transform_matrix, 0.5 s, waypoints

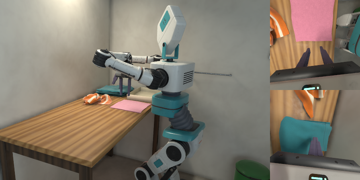R 713 -196 911, 40 9 -91, 89 20 41, 0. L 336 125 932, 0 0 -100, -95 -31 0, 45. Base. Camera -500 1241 1290, 54 -81 -23, -82 -57 4
right matrix: -0.219 0.889 0.401 0.713 0.976 0.200 0.089 -0.196 -0.001 0.411 -0.912 0.911; gripper: 0.000
left matrix: 0.309 -0.951 0.002 0.336 -0.951 -0.309 0.000 0.125 0.001 -0.002 -1.000 0.932; gripper: 0.045
base: 0.000 0.000 0.000

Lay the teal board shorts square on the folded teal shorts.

right matrix: -0.218 0.888 0.404 0.706 0.976 0.199 0.089 -0.228 -0.001 0.414 -0.910 0.891
